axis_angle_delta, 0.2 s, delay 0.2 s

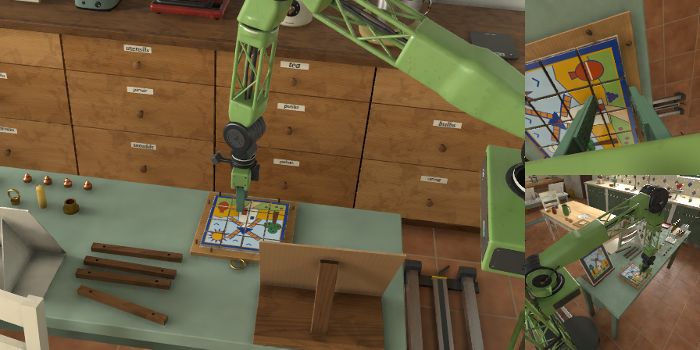R 775 -176 25, 0 0 -100, 11 -99 0, 54. Base. Camera 410 1330 1262, 16 -79 -59, -97 -24 5

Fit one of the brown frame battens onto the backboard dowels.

position: 0.5 0.9 1.2; rotation: -0.88 -0.13 -0.46 0.1; gripper: 3.2
base: 0.0 0.0 0.0
